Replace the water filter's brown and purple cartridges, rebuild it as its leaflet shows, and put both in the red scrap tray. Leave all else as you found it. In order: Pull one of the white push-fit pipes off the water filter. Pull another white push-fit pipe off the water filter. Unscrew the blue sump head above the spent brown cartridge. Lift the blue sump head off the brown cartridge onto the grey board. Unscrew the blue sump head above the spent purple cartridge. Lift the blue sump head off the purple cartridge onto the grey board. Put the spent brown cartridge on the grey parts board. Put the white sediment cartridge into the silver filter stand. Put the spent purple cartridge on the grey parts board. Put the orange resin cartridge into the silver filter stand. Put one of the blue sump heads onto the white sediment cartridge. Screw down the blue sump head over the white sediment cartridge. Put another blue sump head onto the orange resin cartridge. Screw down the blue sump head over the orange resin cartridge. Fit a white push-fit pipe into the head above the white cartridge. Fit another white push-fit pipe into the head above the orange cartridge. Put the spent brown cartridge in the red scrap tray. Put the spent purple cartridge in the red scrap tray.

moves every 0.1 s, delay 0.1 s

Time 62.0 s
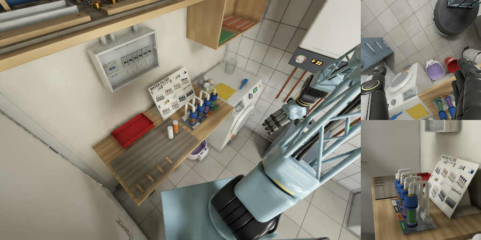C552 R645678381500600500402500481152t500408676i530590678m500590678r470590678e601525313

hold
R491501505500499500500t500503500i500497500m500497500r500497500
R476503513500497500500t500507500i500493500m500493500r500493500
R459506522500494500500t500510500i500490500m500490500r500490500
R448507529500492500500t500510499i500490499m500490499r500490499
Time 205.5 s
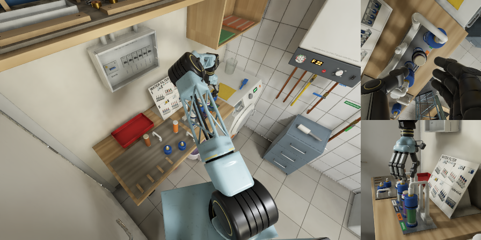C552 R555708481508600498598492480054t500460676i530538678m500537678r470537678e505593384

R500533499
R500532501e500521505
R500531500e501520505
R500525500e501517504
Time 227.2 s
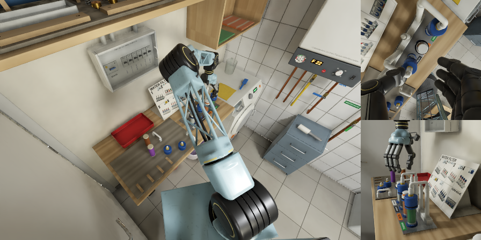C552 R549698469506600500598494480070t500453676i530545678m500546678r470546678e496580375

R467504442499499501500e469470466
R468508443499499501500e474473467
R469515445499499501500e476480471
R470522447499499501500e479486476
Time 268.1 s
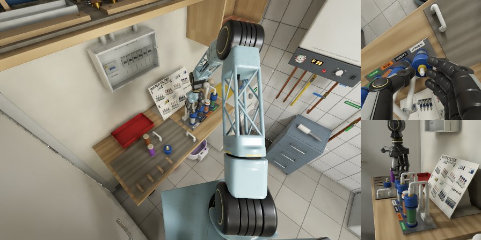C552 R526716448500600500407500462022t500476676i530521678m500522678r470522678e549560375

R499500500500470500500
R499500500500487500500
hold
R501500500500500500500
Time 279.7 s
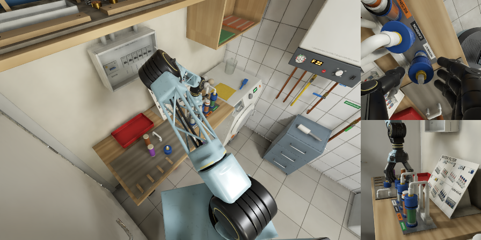C552 R525723448500600500521500402073t500451676i530545678m500548678r470545678e481583368

R500460500
R497453496500498500500e496472482
R493451489500495500500
R484465478499489500500
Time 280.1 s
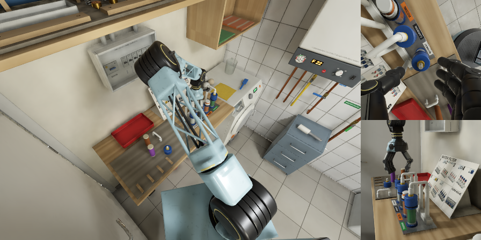C552 R524707447499600501523501403071t500452676i530545678m500546678r470545678e480574363

R476489467499482499500
R470511459499478499500
R468520456499477500500
R469520456499478500500
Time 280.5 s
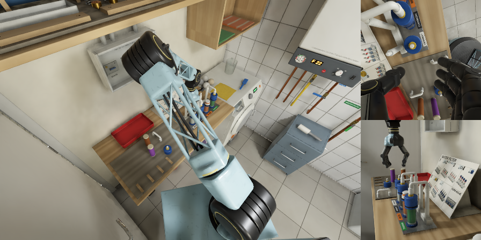C552 R514704434500600500546500411071t500452676i530545678m500546678r470545678e477562353

R470522457500478500500
R469523458500478500500e490492484
R469524458499478500500
R469524458499478500500
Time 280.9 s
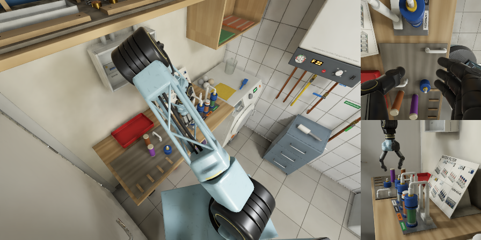C552 R500714415500600500574500433071t500452676i530545678m500546678r470545678e472557344

R471524458500478500500
R471524457500478500500
R470524457499478500500
R470523459499479500500
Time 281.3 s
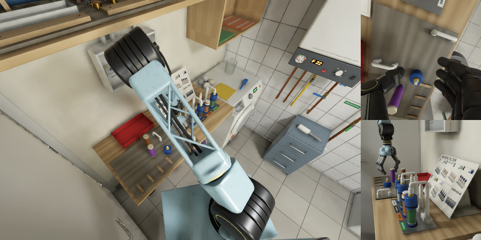C552 R489723400500600500590500456071t500452676i530545678m500546678r470545678e471555341

R472521463500481500500
R477518468500484501500
R483513476500488501500
R491508486499492500500
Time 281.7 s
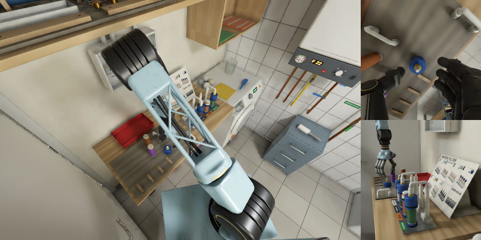C552 R479731385500600500598500480071t500452676i530545678m500546678r470545678e469555340

hold
hold
hold
hold
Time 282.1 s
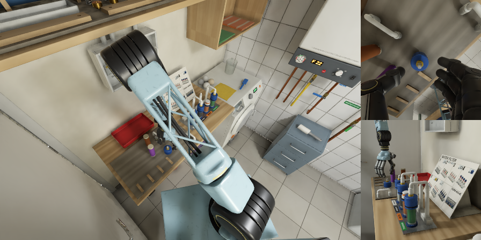C552 R477733383500600500599500485071t500452676i530545678m500546678r470545678e469556340

hold
R498513499
R498526499e501519519
R499535499e503525525
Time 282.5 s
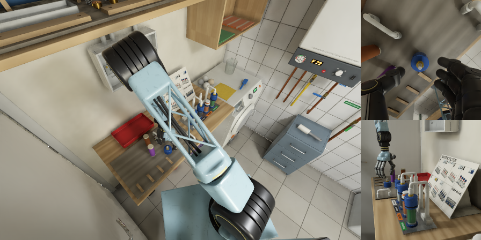C552 R476738383500600500599499485071t500452676i530545678m500546678r470545678e468560344

R500533500e507524526
R500527499e508520523
R500519500501500501500e508514518
R500510500
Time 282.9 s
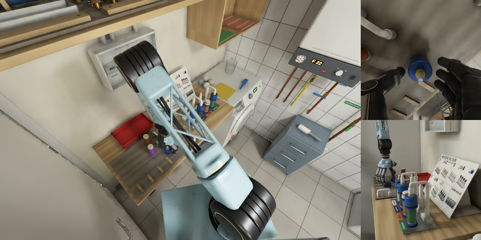C552 R476749383500600500599500484071t500452676i530545678m500546678r470545678e470568352

R500504499
hold
hold
Rt500503500i500497500m500496500r500497500
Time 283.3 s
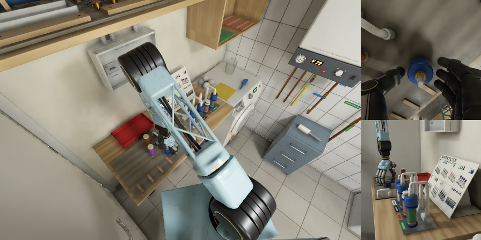C552 R476750383500600500599500485071t500452676i530545678m500546678r470545678e471569353

Rt500507500i500493500m500493500r500493500
Rt500510500i500490500m500490500r500490500
Rt500512500i500489500m500489500r500489500
Rt500512500i500488500m500489500r500489500
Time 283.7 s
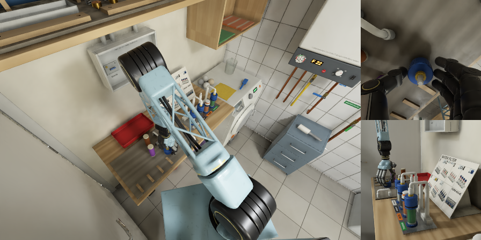C552 R476750383500600500599500485054t500460676i530536678m500537678r470536678e471569353

Rt500501500i500498500m500499500r500498501
Rt500503499m500496499r500502500
Rt500506498i500502499m500494498r500502499
Rt500510498i500498499m500493498r500499499
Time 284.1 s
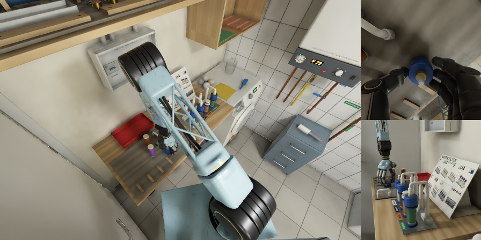C552 R476750382500600500599500485054t500461676i530533678m500538679r470533678e471569353

Rt500509498i500498499
Rt500510498i500497500m500490498r500497500
R500500499m500488498r500497500
R500498499i500498500
R500494499i500498500r500498500
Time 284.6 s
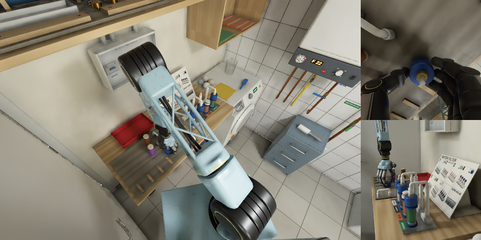C552 R476750382500600500599500485053t500463676i530530677m500539678r470530677e471569353

R500489500
R501485500
R501487500
R500493500
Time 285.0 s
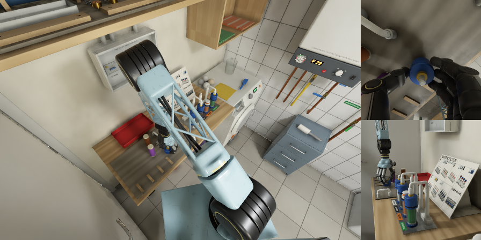C552 R477745382500600500599500484053t500463676i530528677m500539678r470528677e471564350

R500498500
hold
hold
R503483504
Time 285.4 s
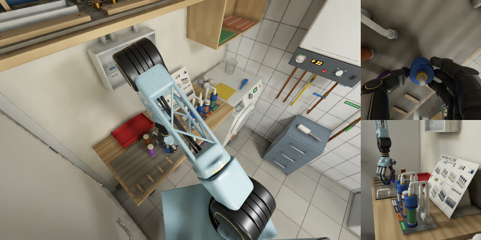C552 R476744382500600500599500485053t500463676i530528677m500539678r470528677e470564349

R507467509
R516459520
R527464531
R533469540
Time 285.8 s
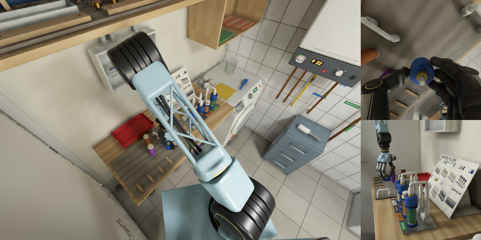C552 R481732388500600501599501485053t500463676i530528677m500539678r470528677e472556344

R534471542
R533471542
R534471542
R534471542
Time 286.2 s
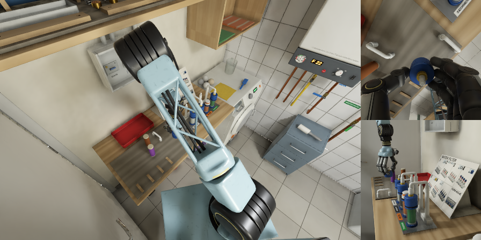C552 R494720405500600500599501485053t500463676i530528677m500539678r470528677e479552346

R534471542
R534471541
R534471542500500499500
R534473543
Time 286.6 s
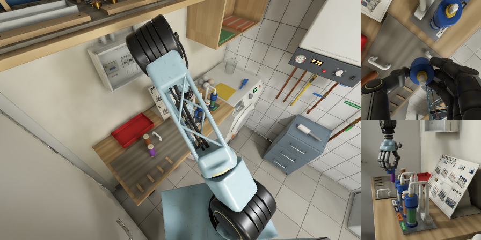C552 R506710419500600500599500485053t500463676i530528677m500539678r470528677e484551349

R535474543e514505514
R536476543
R536478544501500500500
R537482545
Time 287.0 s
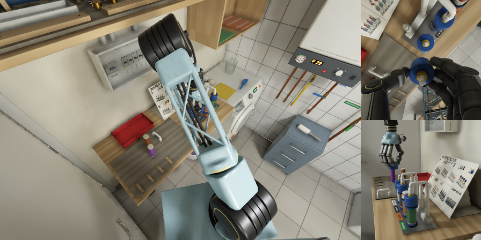C552 R522698439500600500599500485053t500463676i530528677m500539678r470528677e493554357

R537486546
R538491547
R538495547
R539498547501501499500
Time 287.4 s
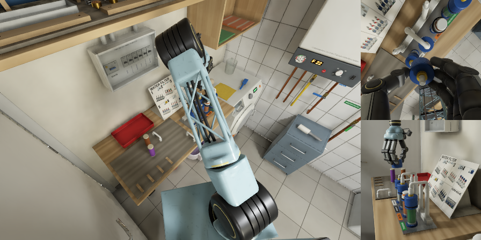C552 R538693457501600500599499485053t500463676i530528677m500539678r470528677e503562368

R538501547
R535510544
R531521539
R521538525e518539523
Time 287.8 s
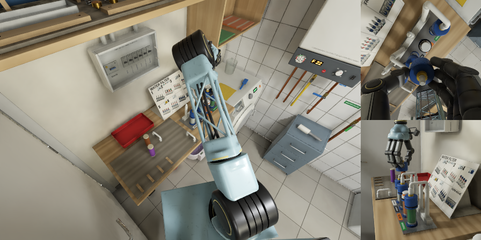C552 R553695476502600500599498484053t500463676i530528677m500539678r470528677e515576380

R509548511e508535517
R501545502e501526510
R499532500e500517506
R499516500e499507502
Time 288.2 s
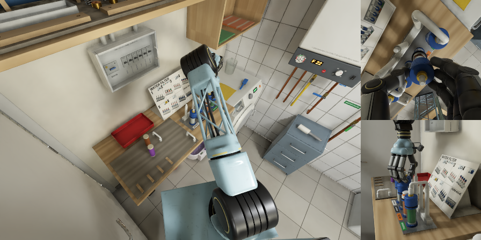C552 R557710480501600500599499484053t500463676i530528677m500539678r470528677e517587385

R499506499e499501500
Re499498499
hold
hold
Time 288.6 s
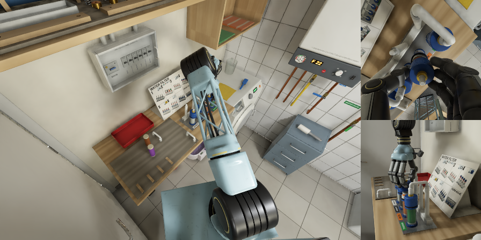C552 R556715480501600501599499484053t500463676i530528677m500539678r470528677e517589386

R498506500
R496512500500500501500
R496517500
R499516501
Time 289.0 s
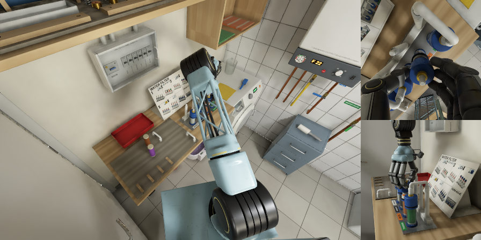C552 R555717480501600501599499484053t500463676i530528677m500539678r470528677e517590386

R500513500
R500508500
R500504500501506500500
R500501500500513500500
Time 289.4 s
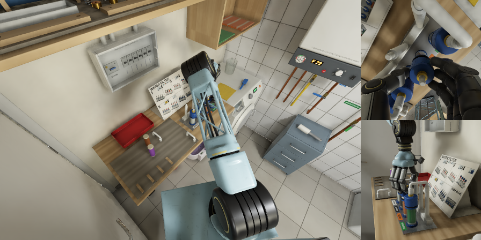C552 R555722481501600501599500484053t500463676i530528677m500539679r470528677e518594387

R500500499500516500500
R500501499500516500500
R500501499500517500500
R500501499500516500500
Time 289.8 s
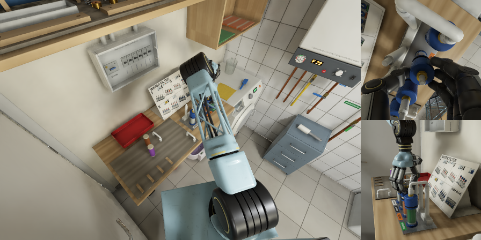C552 R555722481501600501593500463053t500463676i530528677m500539678r470528677e516595387

R500501499500510500500
hold
hold
Rt500506499m500490499
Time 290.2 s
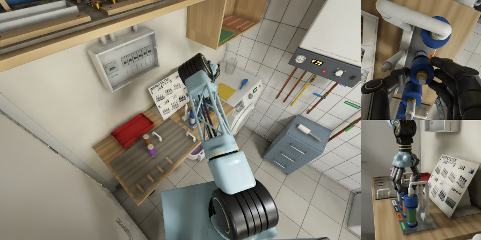C552 R555722481501600501588499452054t500463676i530528677m500540679r470528677e515596387

Rt500502500m500497500
Rt500499500m500501500
Ri500501500r500501500
Rt500499500i500502500m500501500r500502500
Rt500499500m500501500
Rt500497500i500504500m500503500r500504500
Rt500493500i500509501m500506500r500509501
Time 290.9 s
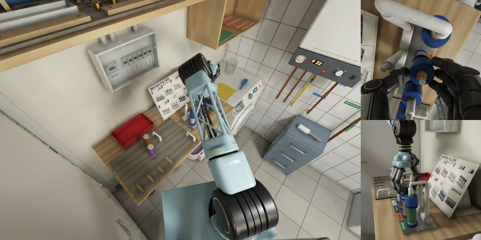C552 R555723481501600501588499452057t500461676i530530677m500541679r470530677e515596387

Rt500492500i500512501r500512501
Rt500495500
Ri500506500m500500499r500506500
Rm500498500
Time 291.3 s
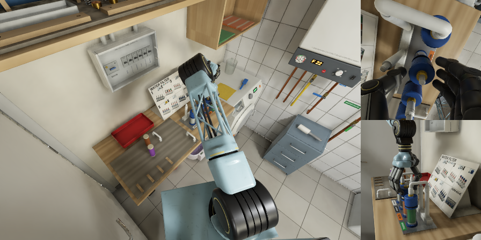C552 R555723481501600501588499452069t500455676i530541678m500547679r470541678e515596387

R500499500
R501494500499500501500m500498500
R502487499
R501481500
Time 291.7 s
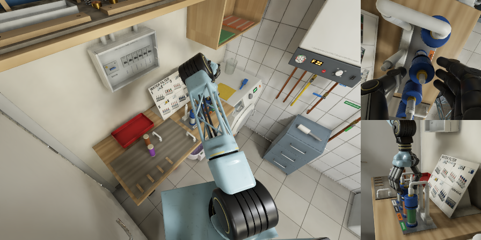C552 R556720480500600500588500452066t500455676i530543678m500544678r470543678e516595387

R499479500e496490496
R498485501
hold
hold
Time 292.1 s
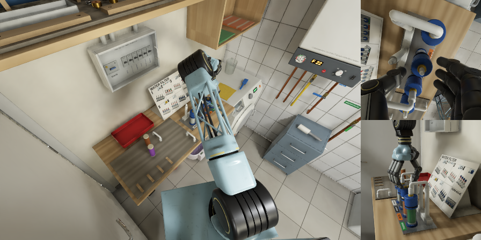C552 R555714481500600500588500452066t500455676i530543678m500544678r470543678e515592386

hold
hold
Rt500503500i500496500m500496500r500496500
Rt500507500i500493500m500493500r500493500
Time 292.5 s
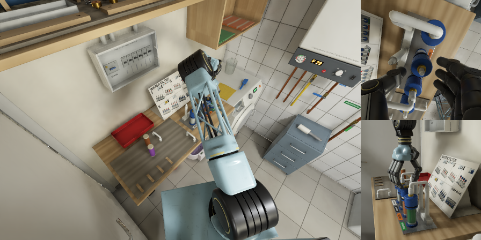C552 R555715481500600500588500452065t500455676i530543678m500543678r470543678e515592386

Rt500510500i500490500m500490500r500490500
Rt500512500i500489500m500489500r500489500
Rt500512500i500489500m500489500r500489500
Rt500512500i500489500m500489500r500489500
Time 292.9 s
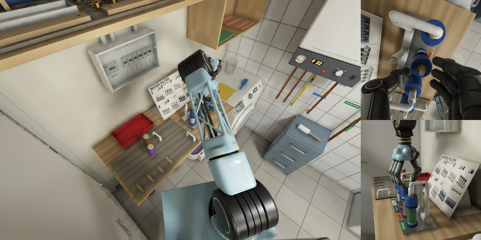C552 R555715481500600500588500452044t500465676i530532678m500533678r470532678e515592386

Rt500503500i500498500m500498500r500498500
Rt500510497i500494498m500494498r500494498
Rt500502500i500497500m500497500r500497500
Rt500502500i500499500m500499500r500499500
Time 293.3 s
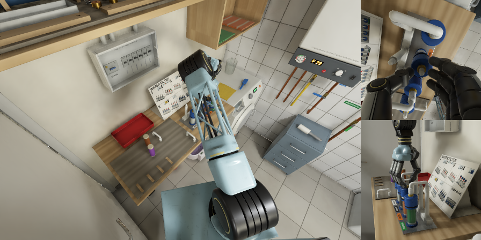C552 R555715481500600500588500452027t500475675i530524677m500525677r470524677e515592386

Rt500509497i500496499m500495499r500495499
Rt500500501i500499500m500499500r500499500
Rt500501500i500499500m500499500r500499500
Rt500507498i500495499m500496499r500496499
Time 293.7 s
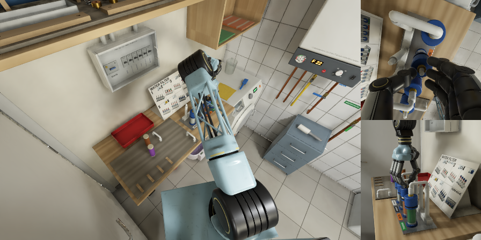C552 R555715481500600500588500452020t500478675i530522677m500522677r470521677e515592386

Rt500499500i500501500m500501500r500501500
Rt500504499i500498500m500498500r500498500
Rt500495502i500502501m500501501r500502501
hold
hold
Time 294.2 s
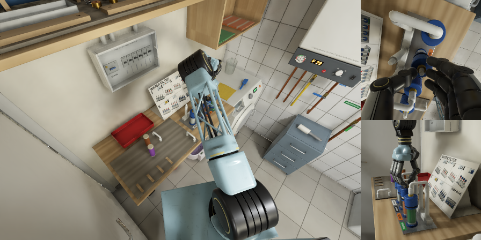C552 R555715481500600500588500452020t500478675i530521678m500521678r470521678e515592386

R499500501500497500500
R498500501500491500500
R499501500500478500500
R500500499500466500500
